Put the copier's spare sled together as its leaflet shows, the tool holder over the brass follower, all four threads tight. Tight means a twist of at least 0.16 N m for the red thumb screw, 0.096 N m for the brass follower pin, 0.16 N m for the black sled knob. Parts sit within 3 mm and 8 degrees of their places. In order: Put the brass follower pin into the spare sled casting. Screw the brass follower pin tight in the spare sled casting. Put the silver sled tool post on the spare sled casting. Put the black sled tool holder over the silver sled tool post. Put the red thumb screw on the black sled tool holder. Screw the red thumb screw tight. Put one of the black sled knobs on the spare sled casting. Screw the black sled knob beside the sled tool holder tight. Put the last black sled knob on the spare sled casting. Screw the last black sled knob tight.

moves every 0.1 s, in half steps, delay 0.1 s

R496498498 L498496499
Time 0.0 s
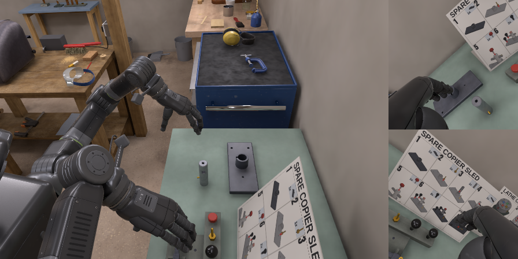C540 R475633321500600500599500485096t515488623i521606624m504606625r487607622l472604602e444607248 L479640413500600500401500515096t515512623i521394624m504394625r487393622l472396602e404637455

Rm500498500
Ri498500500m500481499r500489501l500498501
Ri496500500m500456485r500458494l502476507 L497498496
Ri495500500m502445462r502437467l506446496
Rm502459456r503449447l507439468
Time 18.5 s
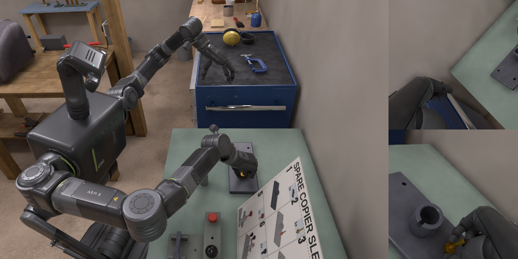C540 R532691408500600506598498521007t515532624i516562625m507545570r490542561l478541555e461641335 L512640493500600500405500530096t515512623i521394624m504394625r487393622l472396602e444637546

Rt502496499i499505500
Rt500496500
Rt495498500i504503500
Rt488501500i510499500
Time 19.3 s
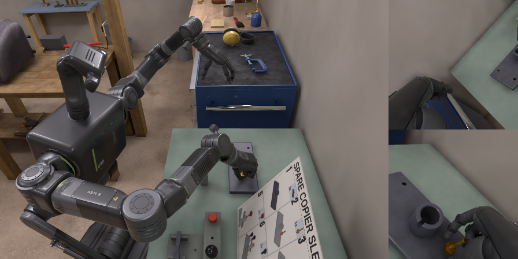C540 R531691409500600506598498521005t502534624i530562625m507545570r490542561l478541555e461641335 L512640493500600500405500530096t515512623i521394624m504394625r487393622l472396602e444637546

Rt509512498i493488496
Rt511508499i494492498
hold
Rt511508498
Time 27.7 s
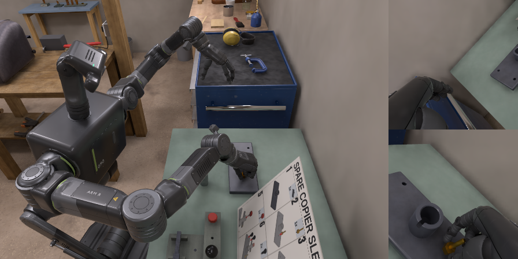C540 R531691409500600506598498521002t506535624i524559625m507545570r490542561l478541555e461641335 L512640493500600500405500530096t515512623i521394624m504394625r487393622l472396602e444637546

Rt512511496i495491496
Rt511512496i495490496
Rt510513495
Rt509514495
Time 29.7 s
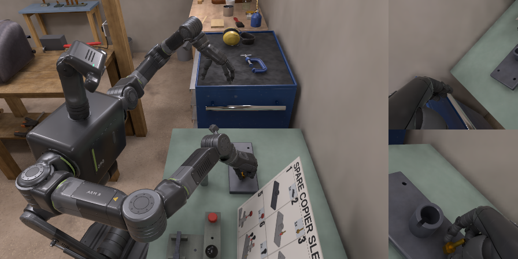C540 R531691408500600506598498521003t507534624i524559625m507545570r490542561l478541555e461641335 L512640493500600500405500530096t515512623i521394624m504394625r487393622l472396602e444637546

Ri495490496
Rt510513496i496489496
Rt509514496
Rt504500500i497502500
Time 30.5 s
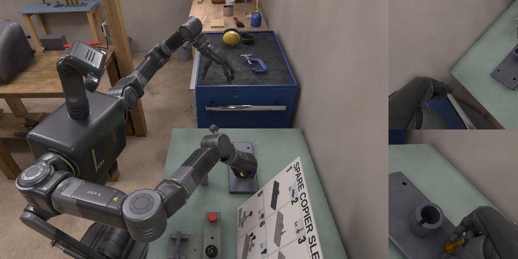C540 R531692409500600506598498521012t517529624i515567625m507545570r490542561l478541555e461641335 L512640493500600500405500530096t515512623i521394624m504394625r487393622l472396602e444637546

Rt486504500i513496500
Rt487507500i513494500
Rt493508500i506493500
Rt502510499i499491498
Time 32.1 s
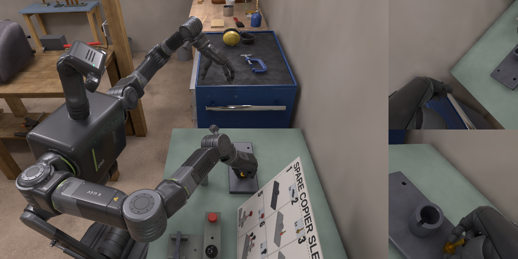C540 R532692408500600506598498521007t515532624i516562625m507545570r490542561l478541555e461641335 L512640493500600500405500530096t515512623i521394624m504394625r487393622l472396602e444637546

Rt501496500i499506500
Rt499496500i500505500
Rt494498500i506502500
Rt488502500i512498500
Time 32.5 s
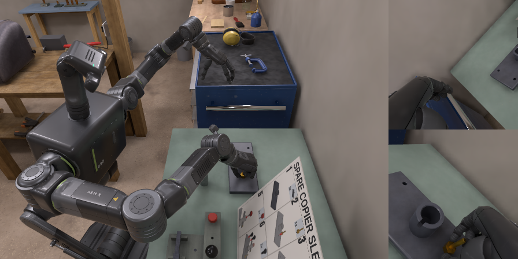C540 R531692409500600506598498521013t516528624i515567625m507545570r490542561l478541555e461641335 L512640493500600500405500530096t515512623i521394624m504394625r487393622l472396602e444637546

Rt486506500i514494500
Rt490508500i509493500
Rt499509499i502491499
Rt506511499i495489498
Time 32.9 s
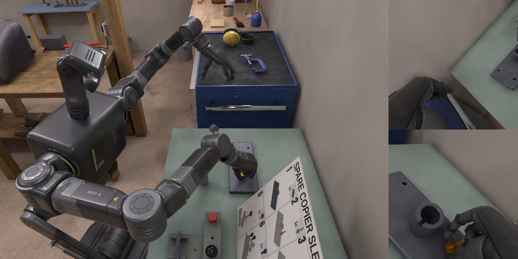C540 R531692409500600506598499521004t501534624i530561625m507545570r490542561l478541555e461641335 L512640493500600500405500530096t515512623i521394624m504394625r487393622l472396602e444637546

Rt510512498i494488496
Rt511508499i495492497
hold
R498498499t511508498i495493497
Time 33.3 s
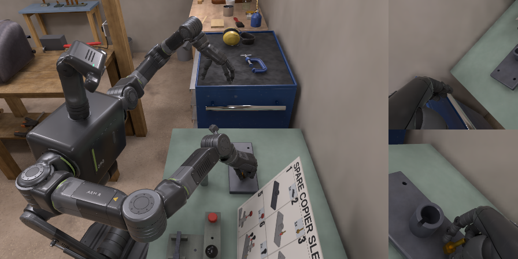C540 R531692409500600506598499521000t504537624i527557625m507545570r490542561l478541555e461641335 L512640493500600500405500530096t515512623i521394624m504394625r487393622l472396602e444637546

Rt511509497i494492496
Rt512509497i494492496
Rt512510496i495491496
Rt511512496i495490496
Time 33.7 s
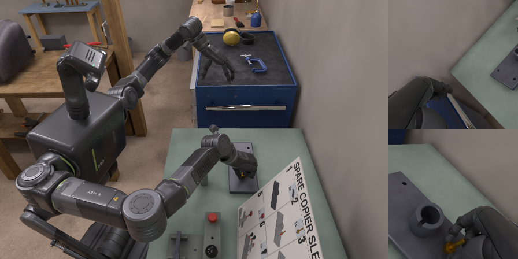C540 R531692409500600506598498521005t509533624i522561625m507545570r490542561l478541555e461641335 L512640493500600500405500530096t515512623i521394624m504394625r487393622l472396602e444637546

Rt510513495
hold
Rt504500499i498502500
Rt502497500i498505500
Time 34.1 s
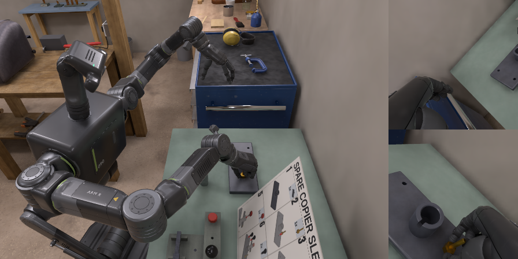C540 R531692408500600506598498521007t516532624i516563625m507545570r490542561l478541555e461641335 L512640493500600500405500530096t515512623i521394624m504394625r487393622l472396602e444637546

Rt501496500i499505500
Rt496497500i503503500
Rt490500500i510499500
Rt486505500i514495500
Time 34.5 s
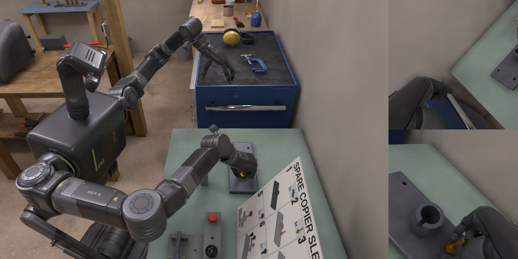C540 R531692409500600506598498521013t515528624i517568625m507545570r490542561l478541555e461641335 L512640493500600500405500530096t515512623i521394624m504394625r487393622l472396602e444637546

Rt487507500i512493500
Rt495508500i505493500
Rt504510499i498490498
Rt509513498i493488497
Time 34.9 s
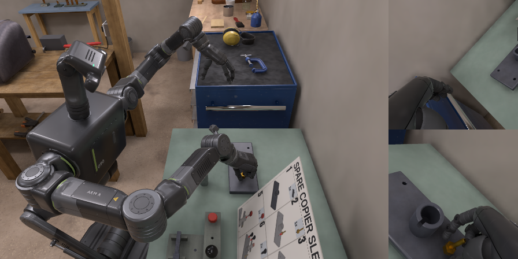C540 R531692409500600506598499521002t501535624i530560625m507545570r490542561l478541555e461641335 L512640493500600500405500530096t515512623i521394624m504394625r487393622l472396602e444637546

Rt511508499
hold
Rt511508498i496493497
Rt511509497i495492496
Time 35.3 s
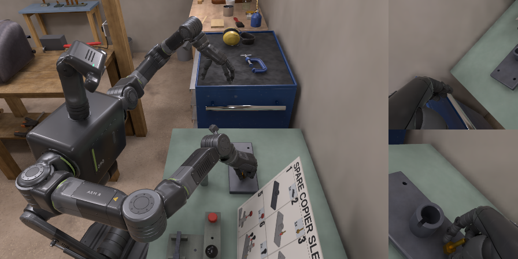C540 R531692409500600506598498521000t505536624i526558625m507545570r490542561l478541555e461641335 L512640493500600500405500530096t515512623i521394624m504394625r487393622l472396602e444637546

Rt511509497i494492496
Rt511510496i494491496
Rt511512496i495490496
Rt510513496i496489496
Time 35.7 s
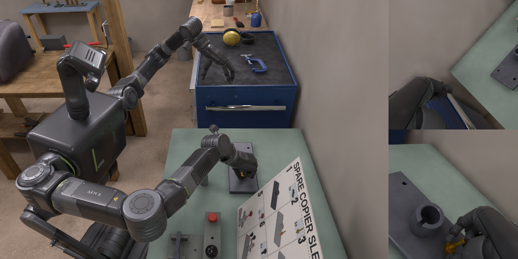C540 R531692409500600506598498521005t510533624i520561625m507545570r490542561l478541555e461641335 L512640493500600500405500530096t515512623i521394624m504394625r487393622l472396602e444637546

Rt509514495
Rt504500499i498501500
Rt503498499i499503500
Rt502496500i499505500
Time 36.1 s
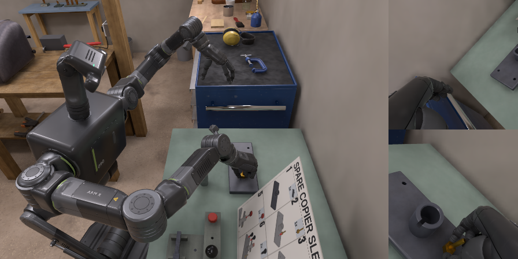C540 R531692408500600506598498521008t516531624i515563625m507545570r490542561l478541555e461641335 L512640493500600500405500530096t515512623i521394624m504394625r487393622l472396602e444637546

Rt498497500i501504500
Rt492499500i507501500
Rt486503500i512497500
Rt486506500i513494500
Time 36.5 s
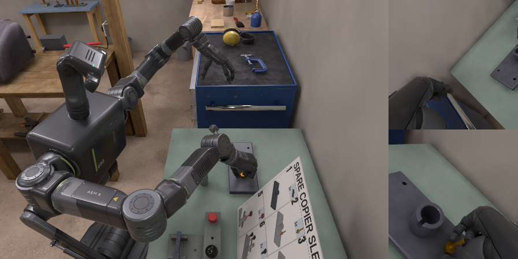C540 R531692409500600506598498521013t512528624i520567625m507545570r490542561l478541555e461641335 L512640493500600500405500530096t515512623i521394624m504394625r487393622l472396602e444637546

Rt492508500i508493500
Rt501510499i501491498
Rt508512499i495488497
Rt510512498i493488496
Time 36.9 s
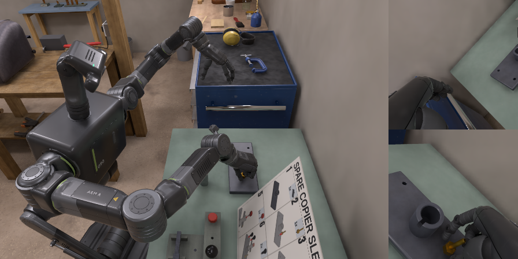C540 R531692409500600506598499521000t502537624i529558624m507545570r490542561l478541555e461641335 L512640493500600500405500530096t515512623i521394624m504394625r487393622l472396602e444637546

Rt511508499i495492498
Ri496493497
Rt512508498i496493497
Rt512509497i495492496
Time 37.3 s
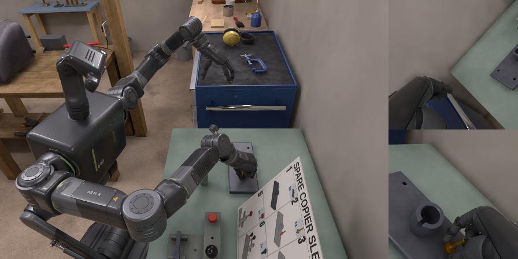C540 R531692408500600506598498521000t505536624i526558625m507545570r490542561l478541555e461641335 L512640493500600500405500530096t515512623i521394624m504394625r487393622l472396602e444637546

Rt512509496i494492496
Rt512511496i494491496
Rt511512496i495490496
Rt510513496
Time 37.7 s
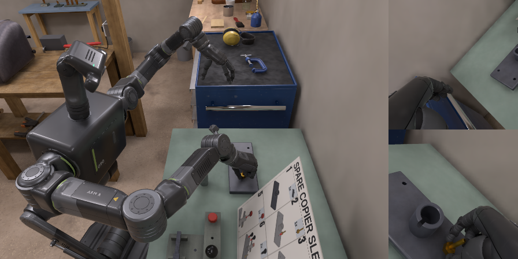C540 R531692409500600506598498521006t511532624i520562625m507545570r490542561l478541555e461641335 L512640493500600500405500530096t515512623i521394624m504394625r487393622l472396602e444637546

Ri499488496
Rt503499499i498502500
Rt502496499i498505500
Rt500496499i499505500
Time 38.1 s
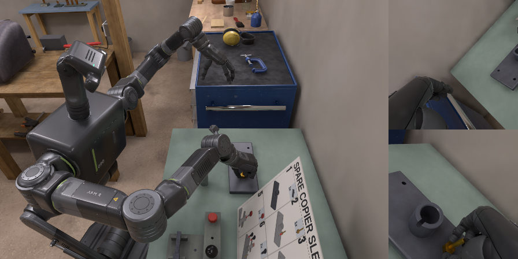C540 R531692408500600506598498521009t516531624i516564625m507545570r490542561l478541555e461641335 L512640493500600500405500530096t515512623i521394624m504394625r487393622l472396602e444637546

Rt495498500i504503500
Rt489501500i511499500
Rt486505500i514495500
Rt489508500i510493500
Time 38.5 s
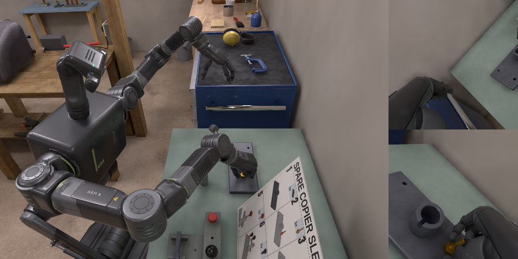C540 R531692409500600506598498521012t509529624i523567625m507545570r490542561l478541555e461641335 L512640493500600500405500530096t515512623i521394624m504394625r487393622l472396602e444637546

Rt496509500i503492499
Rt505511499i497489498
Rt510512498i494488497
Rt511508499i495492498
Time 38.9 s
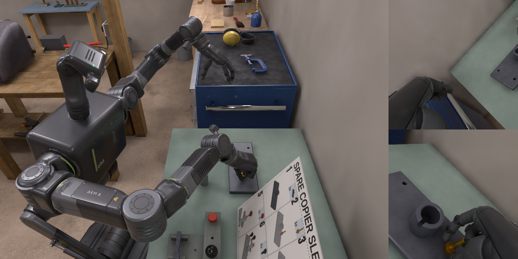C540 R531692408500600506598499521000t503537624i528557624m507545570r490542561l478541555e461641335 L512640493500600500405500530096t515512623i521394624m504394625r487393622l472396602e444637546

hold
R498498499t511508498i495493497
Rt511508497
Rt512509497i494492496
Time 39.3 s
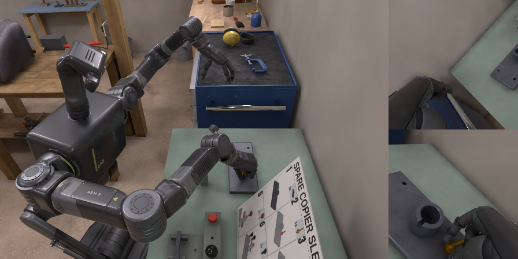C540 R531692409500600506598498521001t505536624i525559625m507545570r490542561l478541555e461641335 L512640493500600500405500530096t515512623i521394624m504394625r487393622l472396602e444637546

Rt512510496i494491496
Rt512512496
Ri496489496
hold
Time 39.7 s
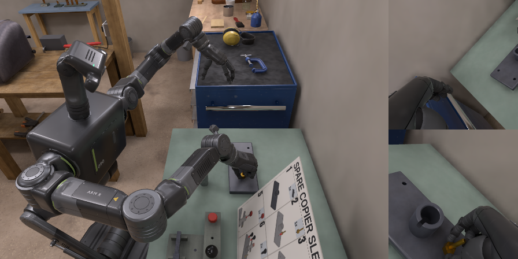C540 R532692408500600506598498521006t512532624i519562625m507545570r490542561l478541555e461641335 L512640493500600500405500530096t515512623i521394624m504394625r487393622l472396602e444637546

Rt504500500i497501500
Rt503497499i499504500
Rt502496499i499505500
Rt498497500i503503500
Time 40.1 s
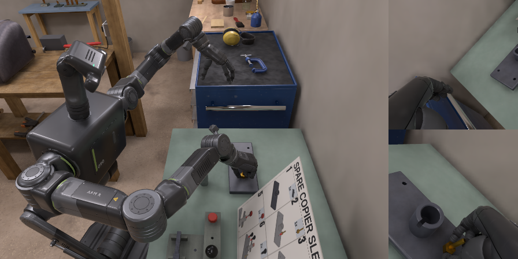C540 R531692409500600506598498521010t517530624i515565625m507545570r490542561l478541555e461641335 L512640493500600500405500530096t515512623i521394624m504394625r487393622l472396602e444637546

Rt491499500i508501500
Rt486504500i513496500
Rt486507500i512494500
Rt493508500i506493500
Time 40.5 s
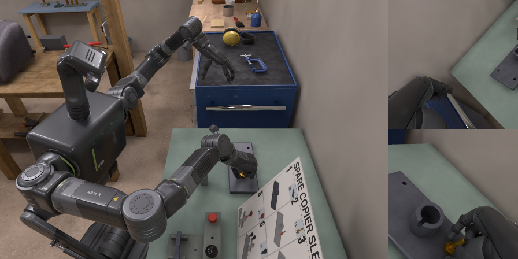C540 R531692409500600506598499521010t506530624i526565625m507545570r490542561l478541555e461641335 L512640493500600500405500530096t515512623i521394624m504394625r487393622l472396602e444637546

Rt502510499i499491498
Rt509512498i494488496
Rt510512498i494488496
Rt511507499i496492498
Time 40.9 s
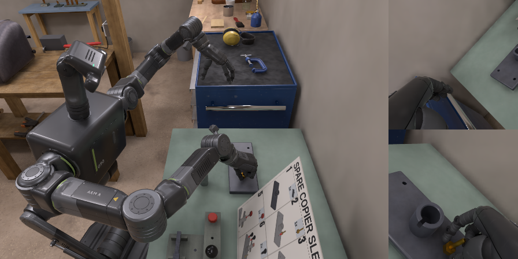C540 R531692408500600506598499521000t503538624i527558624m507545570r490542561l478541555e461641335 L512640493500600500405500530096t515512623i521394624m504394625r487393622l472396602e444637546

Ri496492498
Rt511508498i495492497
Rt511509497i494492496
Rt512510497i494491496
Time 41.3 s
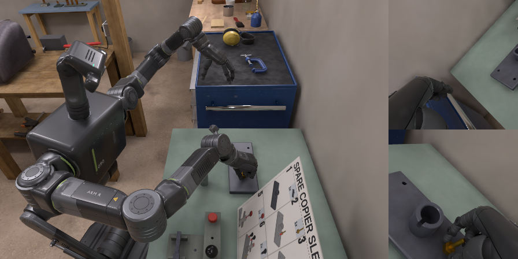C540 R531692409500600506598498521002t506535624i525559625m507545570r490542561l478541555e461641335 L512640493500600500405500530096t515512623i521394624m504394625r487393622l472396602e444637546

Rt512511496i495491496
Rt512512496i496490496
Ri497489496
Rt508514495
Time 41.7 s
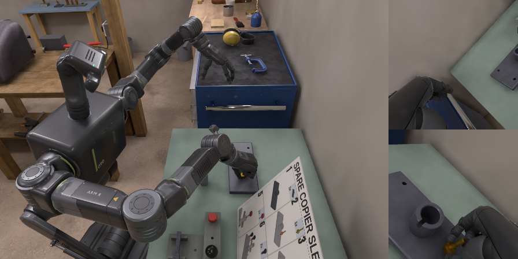C540 R531692408500600506598498521007t513532625i518562625m507545570r490542561l478541555e461641335 L512640493500600500405500530096t515512623i521394624m504394625r487393622l472396602e444637546

Rt503498499i498503500
Rt502496499i499505500
Rt500496500i501505500
Rt494498500i506502500
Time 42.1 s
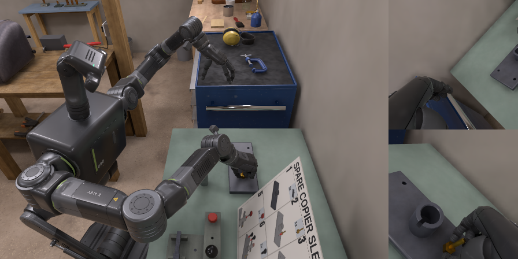C540 R531692409500600506598498521011t517530624i515566625m507545570r490542561l478541555e461641335 L512640493500600500405500530096t515512623i521394624m504394625r487393622l472396602e444637546

Rt487502500i511498500
Rt485506500i513494500
Rt490508500i509493500
Rt499509500i502492499
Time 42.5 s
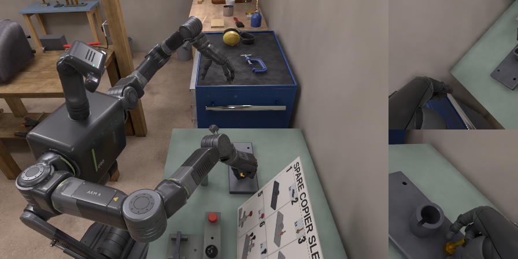C540 R531692409500600506598499521008t503531624i528564625m507545570r490542561l478541555e461641335 L512640493500600500405500530096t515512623i521394624m504394625r487393622l472396602e444637546

Rt507511499i496489498
Rt510512498i494488496
R498498499t511508499i495492498
Ri495493497
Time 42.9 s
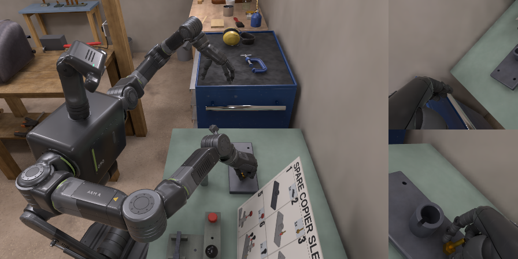C540 R531692408500600506598499521000t504537624i527557625m507545570r490542561l478541555e461641335 L512640493500600500405500530096t515512623i521394624m504394625r487393622l472396602e444637546

Rt511508498
Rt511509497i495492496
Rt512510496i495492496
Rt512511496i495491496
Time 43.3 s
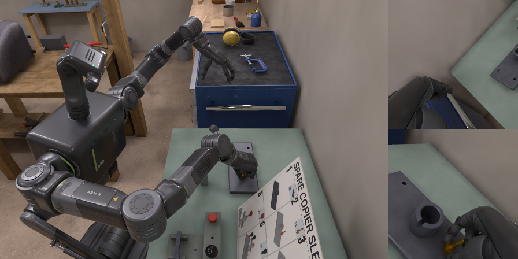C540 R531692409500600506598498521003t507534624i524560625m507545570r490542561l478541555e461641335 L512640493500600500405500530096t515512623i521394624m504394625r487393622l472396602e444637546

Rt511512496i495490496
Rt510513495i496489496
hold
Rt504500499i498502500
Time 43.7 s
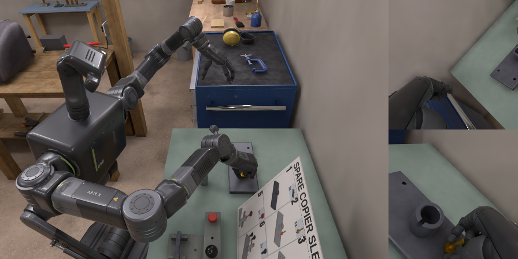C540 R532692409500600506598498521007t514532624i517562625m507545570r490542561l478541555e461641335 L512640493500600500405500530096t515512623i521394624m504394625r487393622l472396602e444637546

Rt503497499i499505500
Rt502496500i499505500
Rt496497500i503503500
Rt490500500i509500500
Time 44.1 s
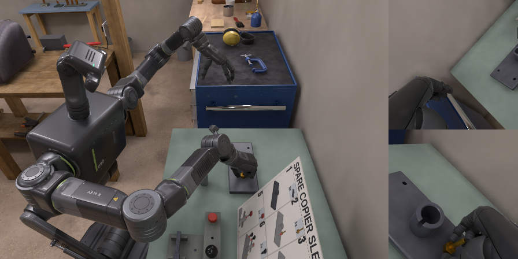C540 R531692409500600506598498521012t517529624i515567625m507545570r490542561l478541555e461641335 L512640493500600500405500530096t515512623i521394624m504394625r487393622l472396602e444637546

Rt485505500i513495500
Rt487507500i512493500
Rt495508500i505492500
Rt504511499i498490498
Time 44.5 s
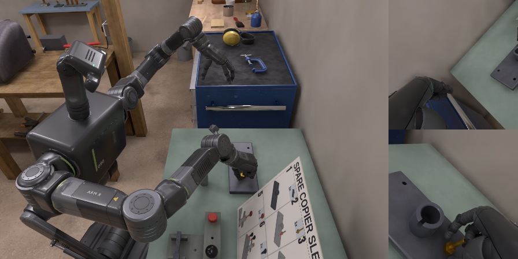C540 R531692409500600506598499521006t501533624i530562625m507545570r490542561l478541555e461641335 L512640493500600500405500530096t515512623i521394624m504394625r487393622l472396602e444637546

Rt509513498i493488496
Rt511508499i494491497
hold
Rt511507498i496493497
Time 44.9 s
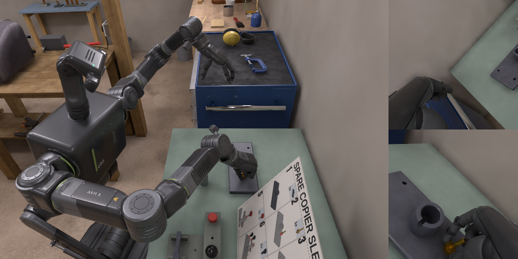C540 R531692409500600506598499521000t504537624i526558625m507545570r490542561l478541555e461641335 L512640493500600500405500530096t515512623i521394624m504394625r487393622l472396602e444637546

Rt511508498i495492497
Rt512509497i495492496
Ri495491496
Rt512512496i495490496
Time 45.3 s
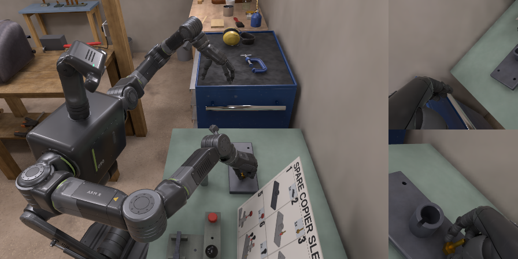C540 R531692409500600506598498521004t508534624i523560625m507545570r490542561l478541555e461641335 L512640493500600500405500530096t515512623i521394624m504394625r487393622l472396602e444637546

Ri495490496
Rt510513495i497489496
Rt504500499i497501500
Rt502498499i498503500
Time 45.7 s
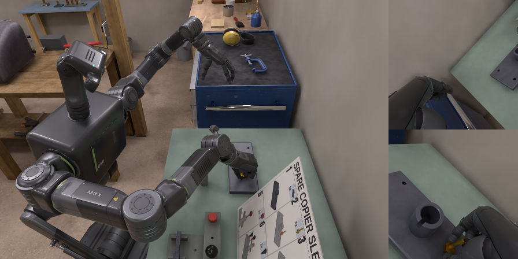C540 R532692408500600506598498521007t516532624i516562625m507545570r490542561l478541555e461641335 L512640493500600500405500530096t515512623i521394624m504394625r487393622l472396602e444637546

Rt502496500i499505500
Rt499497500i502504500
Rt492499500i507502500
Rt487503500i512497500
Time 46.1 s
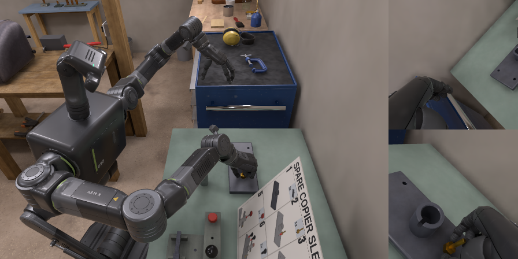C540 R531692409500600506598498521013t516528624i516567625m507545570r490542561l478541555e461641335 L512640493500600500405500530096t515512623i521394624m504394625r487393622l472396602e444637546

Rt486507500i513494500
Rt492508500i508493500
Rt500510499i500491498
Rt507512498i494488497
